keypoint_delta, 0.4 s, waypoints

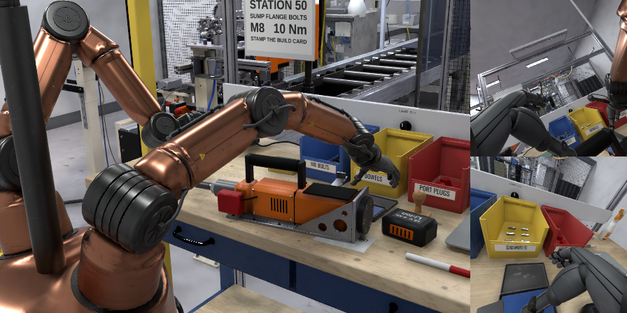R 331 534 1326, -12 86 49, 98 2 22, 81, tips 12 -11 103, 17 89 104, 3 90 105, -11 90 102. L 15 367 1272, 79 57 21, -35 71 -61, 81, tips 12 10 103, 17 -89 104, 4 -89 106, -11 -90 102. Camera 619, -1 33 95, 100 4 0

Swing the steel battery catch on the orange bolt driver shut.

R481529516499499502499499501t500500500m500500500r500500500 L500500500500500500500500500t500500500i500500500m500500500r500501499
